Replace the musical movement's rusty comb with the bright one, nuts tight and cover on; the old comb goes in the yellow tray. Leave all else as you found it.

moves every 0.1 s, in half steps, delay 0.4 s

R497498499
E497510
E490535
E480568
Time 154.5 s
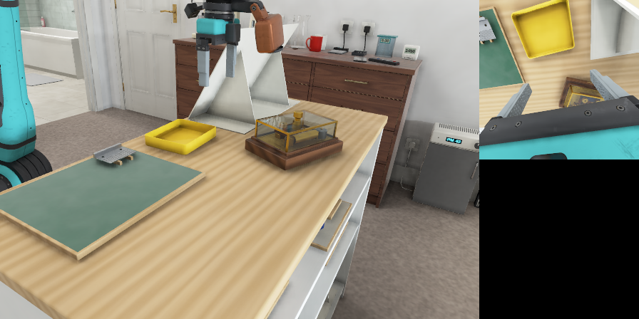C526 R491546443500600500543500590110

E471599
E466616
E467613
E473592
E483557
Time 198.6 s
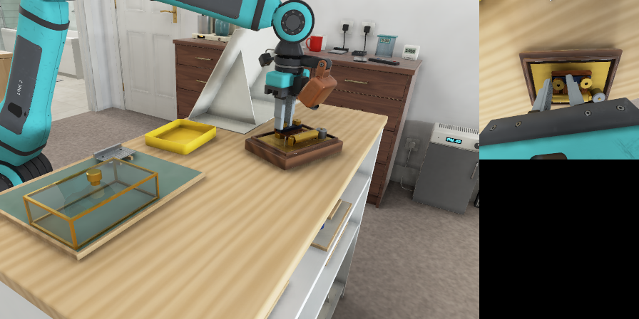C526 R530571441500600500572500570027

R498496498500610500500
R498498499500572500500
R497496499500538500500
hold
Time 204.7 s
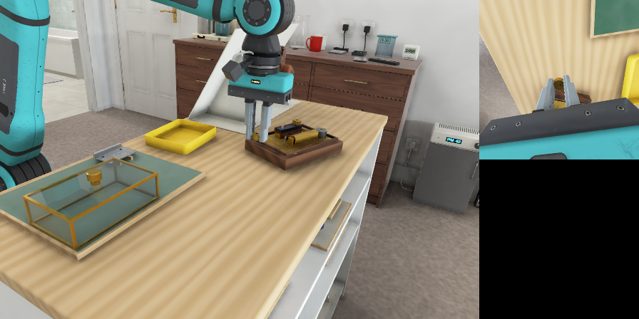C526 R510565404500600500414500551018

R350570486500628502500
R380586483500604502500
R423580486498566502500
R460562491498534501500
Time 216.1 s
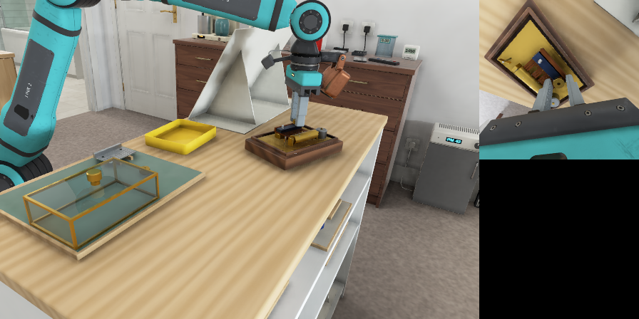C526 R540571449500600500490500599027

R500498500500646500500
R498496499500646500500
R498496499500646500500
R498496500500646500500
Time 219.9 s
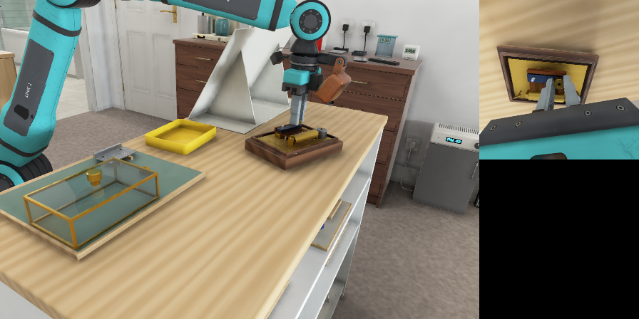C526 R539571449499600500545501589018

R500500500501354498500
R500500500501354498500
R500500500501354499500
R500500500500352500500
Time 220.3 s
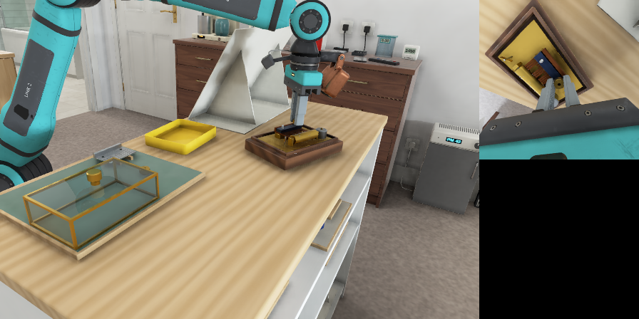C526 R539571449499600499465500594018

R498498501500352500500
R498498500500354500500
R498498502500354500500
R498498501500364500500
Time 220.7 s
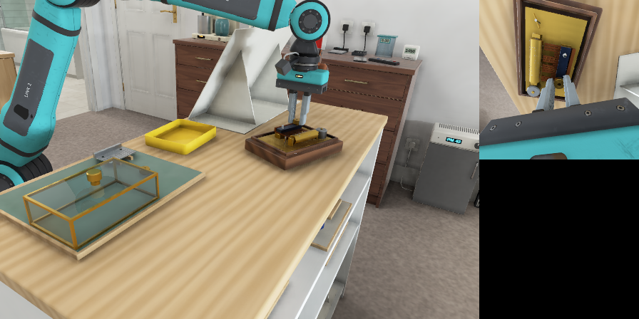C526 R540571449500600500407500537018

R497498501500382500500
R497498500500414500500
R499498501500450500500
hold
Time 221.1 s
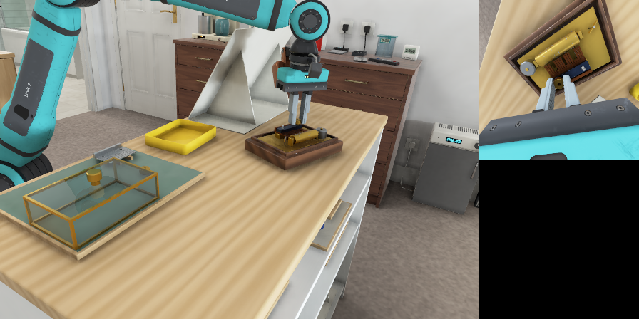C526 R540571449500600500410500456018

hold
hold
hold
R497498502500500500515
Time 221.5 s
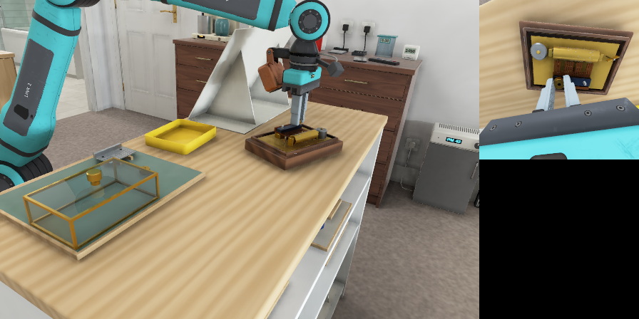C526 R540571449501600500447500415018

R497498502500500500509
hold
hold
R498498497500506500500
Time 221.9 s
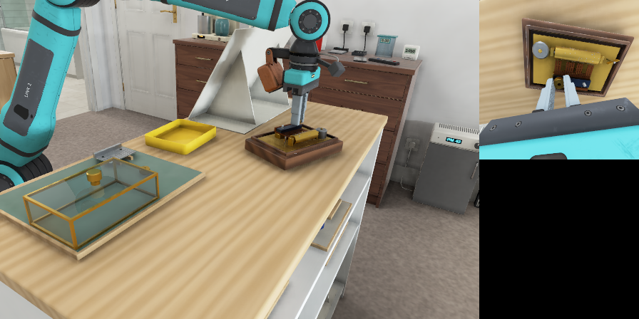C526 R540571449501600500450500413018

R498498497500528500500
R499498498500558500500
R497496499500594500500
R497496500500620500500
R497496500500638500500
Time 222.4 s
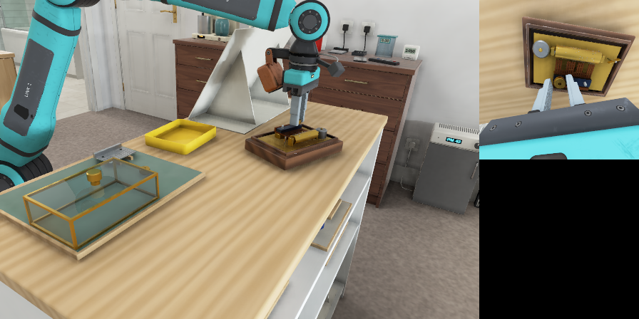C526 R540571449500600500450500414027

R497498498500644500500
R496498498501646498500
R496498497500646498500
R498496498500646498500
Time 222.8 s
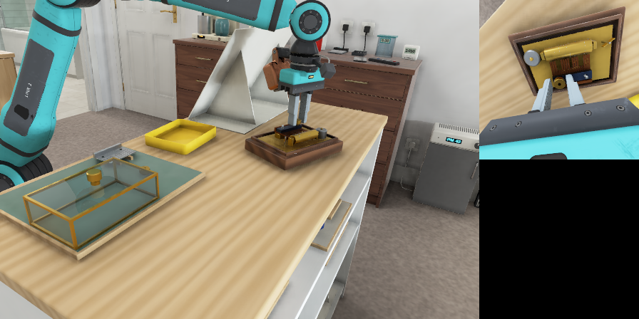C526 R540571449500600500418500443027

R498498498500646500500
R498498501502646499500
R497498502502646499500
R497496503500646497500
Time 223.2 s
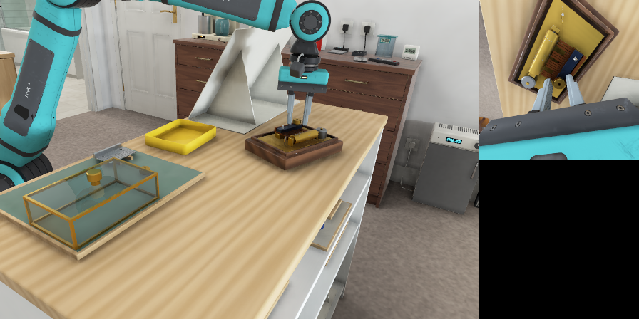C526 R540571449500600500402500522027

R497496501498646499500
R498496499500646500500
R498496498500646500500
R498496498500648500500
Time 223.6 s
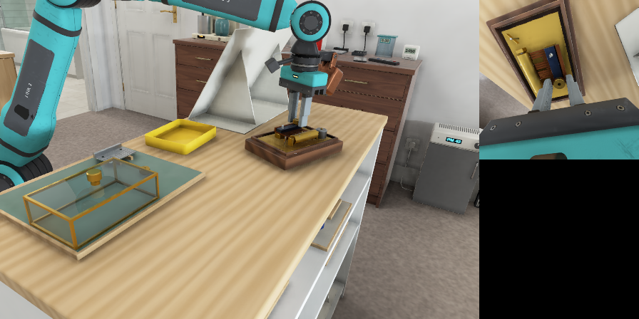C526 R540571449500600500450500587027

R497496499500648500500
R497498499500646500500
R497498500500646500500
R497498500500646500500
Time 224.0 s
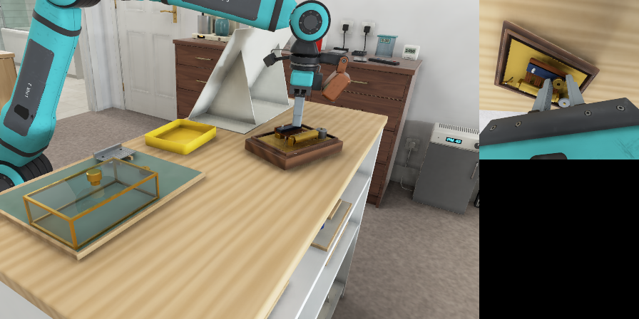C526 R540571449500600500531500595027

R497498501500646500500
R498498500500646500500
R498496500500646500500
R498496498500646500500
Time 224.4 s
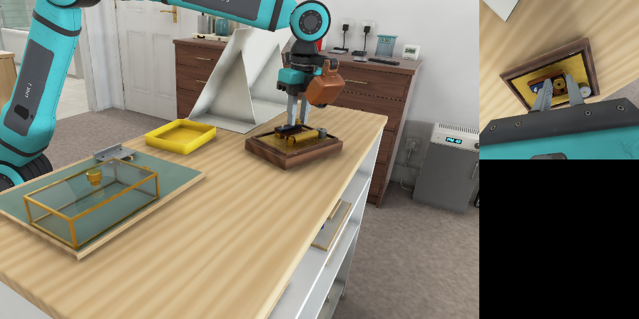C526 R540571449500600500591500541027

R497494499500644500500
R497496500500628500500
R499496499500604500500
R498498499500568500500
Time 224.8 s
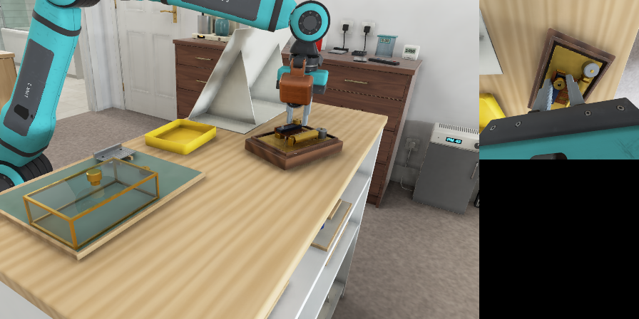C526 R540571449500600500592500460027

hold
hold
hold
hold
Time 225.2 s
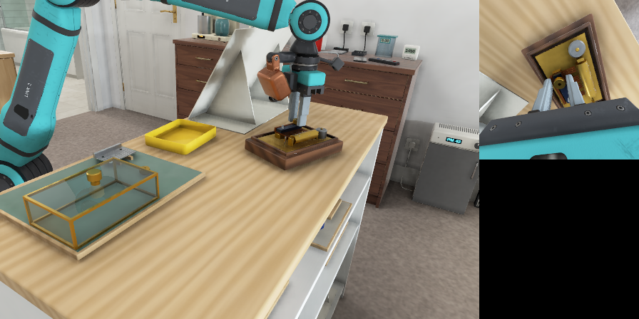C526 R540571449500600500540500408027

hold
R498496499500500500485
hold
hold
hold
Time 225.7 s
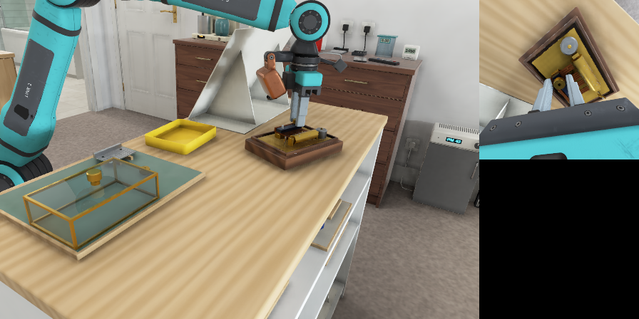C526 R540571449500600500525500403027

R498496499500484500500
R498496499500458500500
R496496501500424500500
R496496501500392500500
R496496500500370500500
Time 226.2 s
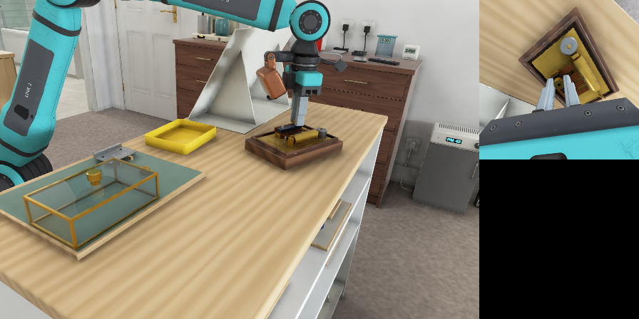C526 R540571449500600500525500403018

R497498501500358500500
R497498500500354500500
R497496499500354500500
R498496501500354500500
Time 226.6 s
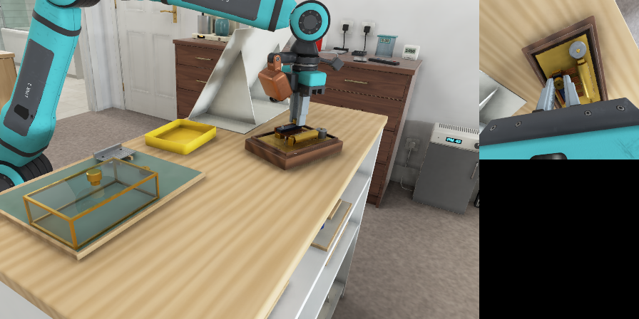C526 R540571449500600500557500418018

R500498500500354500500
R500496500500354500500
R500496500500354500500
R500496500500354500500
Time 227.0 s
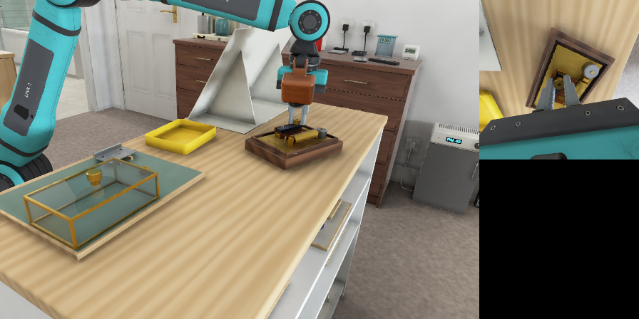C526 R540571449500600500599500485018

R500496497500354500500
R499496498500352500500
R499496498502352499500
R499496498502354499500
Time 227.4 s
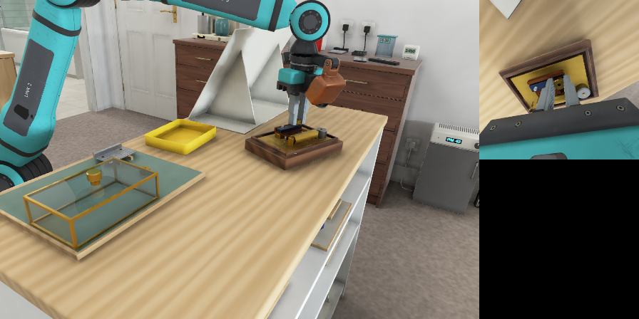C526 R540571449500600500578500563018

R500496500500354500500
R500496500500354500500
R500498500501354498500
R500498500501354498500
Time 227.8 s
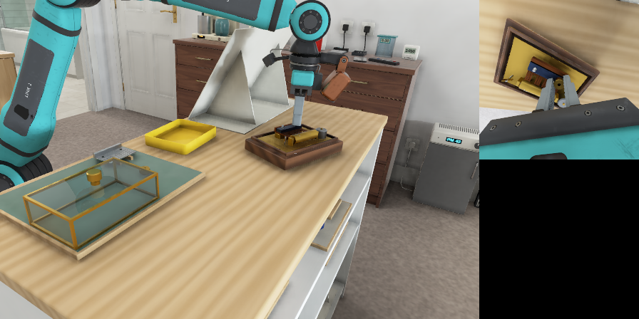C526 R539571449500600499505501600018

R500498500500354500500
R500498500500352500500
R500498500500352500500
R500498500500354500500
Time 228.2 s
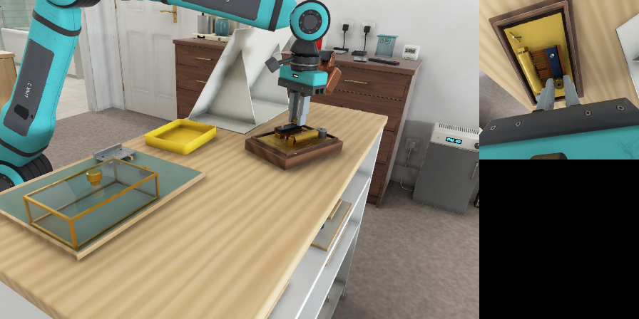C526 R540571449500600499430500571018

R500498500500354500500
R498498500500364500500
R498498499500382500500
R497498500500414500500
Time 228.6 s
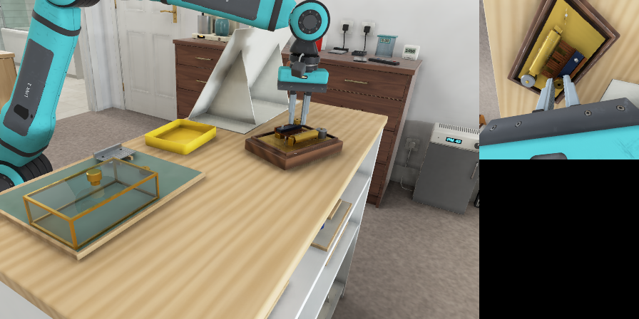C526 R540571449500600500400500496018

R497498500500450500500
hold
hold
hold
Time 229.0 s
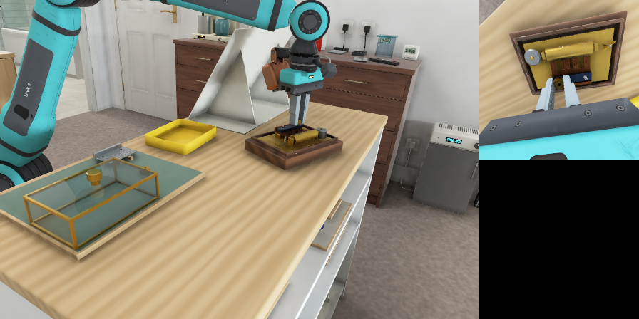C526 R540571449501600500432500427018

hold
R497498499500500500515
R497498499500500500509
hold
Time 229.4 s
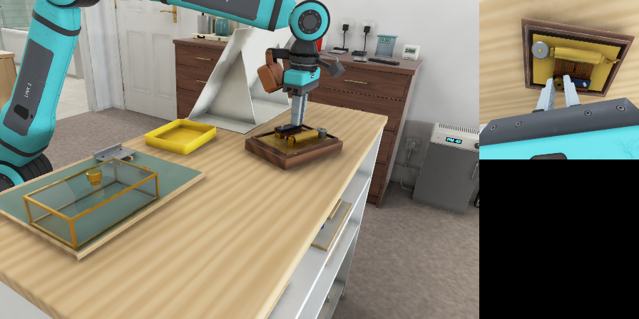C526 R540571449501600500450500414018

hold
R499496498500504500500
R499496498500528500500
R499496498500556500500
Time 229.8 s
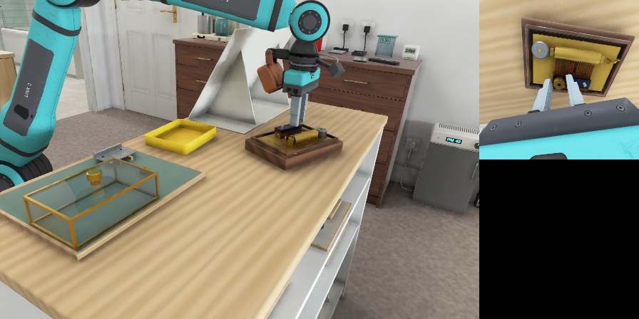C526 R540571449500600500450500414027

R497496499500594500500
R497496500500620500500
R497496500500638500500
R497498501500644500500
R498498499500646500500
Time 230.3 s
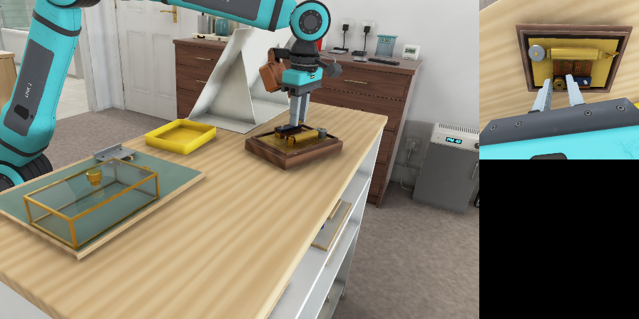C526 R540571449500600500435500424027

R498498500500646498500
R498498500500646498500
R496496501500646498500
R496496502502646499500
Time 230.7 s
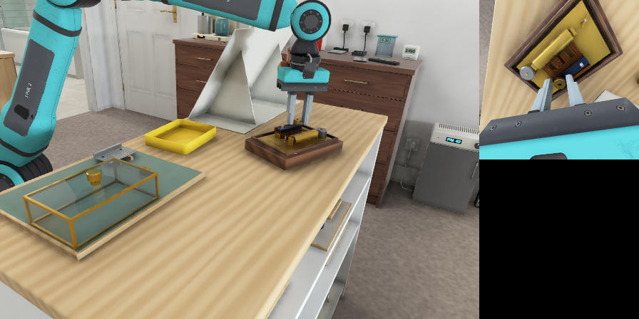C526 R540571449500600500400500491027

R497496500502646499500
R499496499501646499500
R497498498500646500500
R496498499500646500500
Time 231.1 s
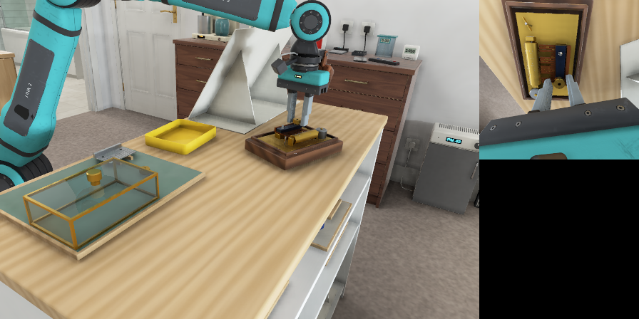C526 R540571449500600500426500567027

R498498500500646500500
R498496500500648500500
R497496499500648500500
R497496499500646500500
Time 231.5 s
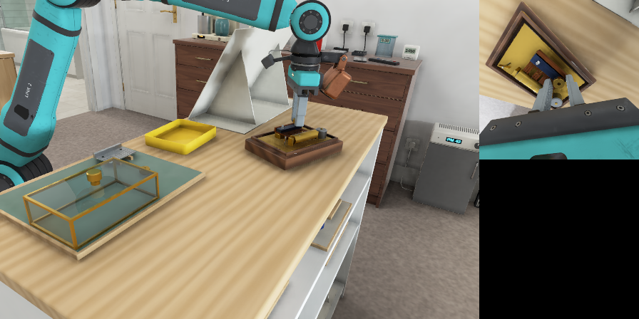C526 R540571449500600500500500600027

R499496499500646500500
R498496499500646500500
R498496499500646500500
R496496499500646500500
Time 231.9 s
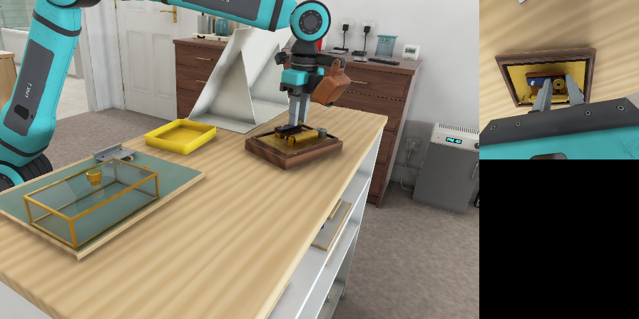C526 R540571449500600500574500567027

R496496500500646500500
R498498498500646500500
R499498498500644500500
R499498498501628502500
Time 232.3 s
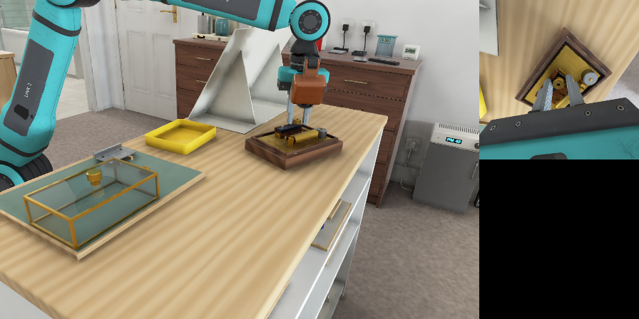C526 R540571449500600500600500490027

R499496499501604501500
R497496501500568500500
hold
R497496501500512500500
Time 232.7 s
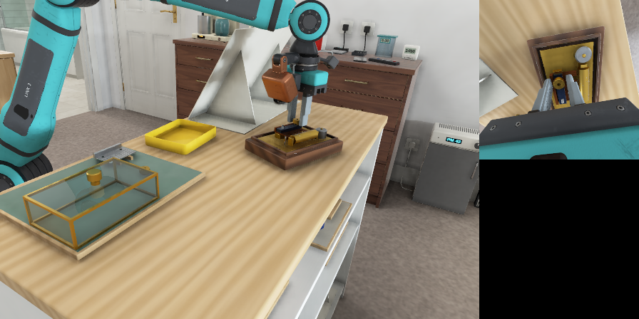C526 R540571449501600500560499420027

hold
hold
hold
R496498499500500500485
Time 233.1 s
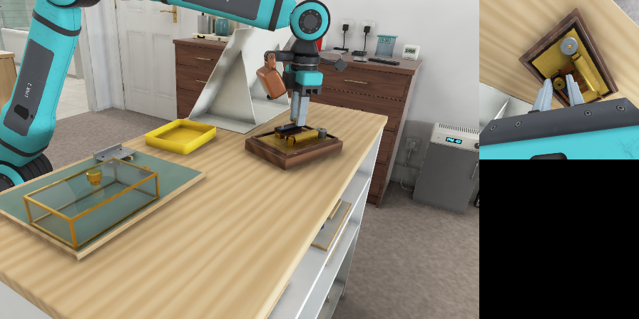C526 R540571449500600500526500403027

hold
hold
R498498499
R498498499500484500500
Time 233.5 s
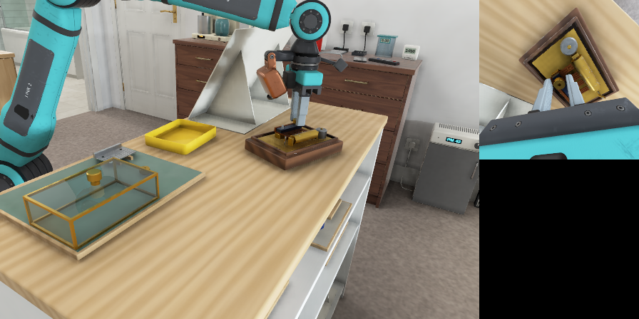C526 R540571449500600500526500403027

R498498499500458500500
R498498499500424500500
R498498499500392500500
R498498499500370500500
R498498499500358500500
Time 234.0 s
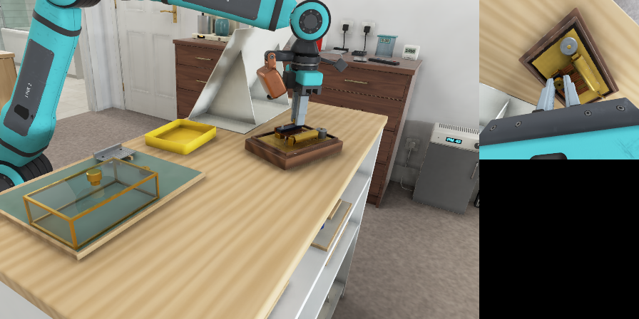C526 R540571449500600500527500404018

R497498500500356500500
R499498498500354500500
R499498498500354500500
R500498498500354500500
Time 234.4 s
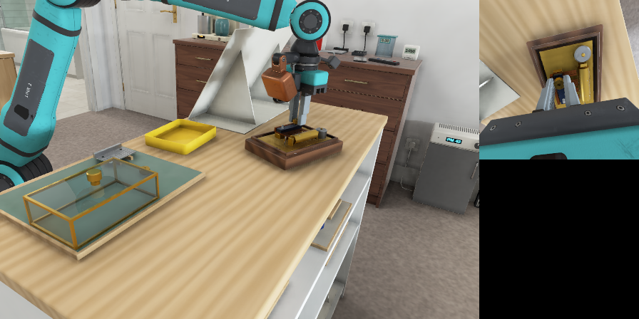C526 R540571449500600500572500430018

R498498498500354498500
R499498498501354498500
R498498499501354498500
R498498499501354498500
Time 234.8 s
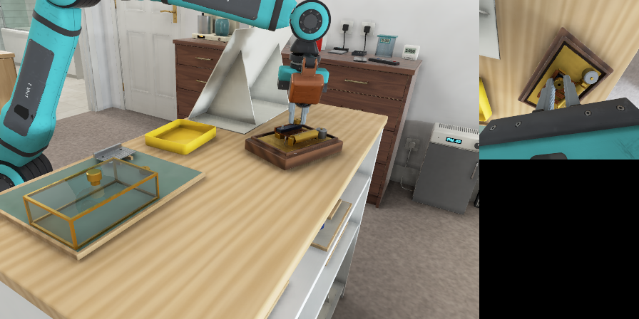C526 R540571449499600500600501505018

R499498498502352499500
R499498498502352499500
R501498498502352499500
R502498498500354500500
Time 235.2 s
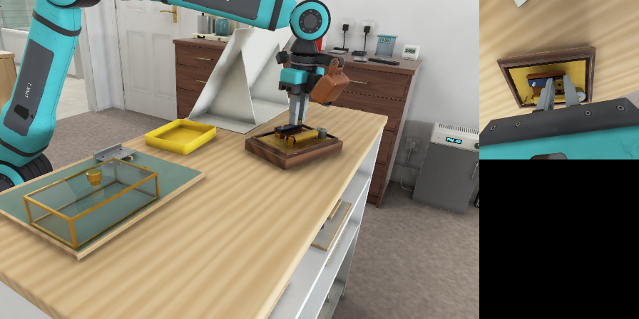C526 R539571449499600500563501577018

R502498500500354500500
R502498501501354498500
R502500501501354498500
R501498501501354499500
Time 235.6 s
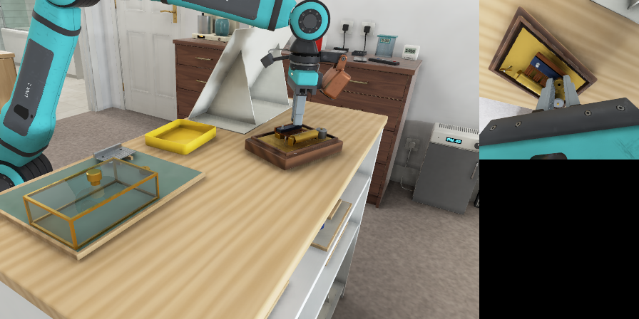C526 R539571449500600500485500599018

R500498500500354500500
R502498499500354500500
R502498500500354500500
R502498500500352500500
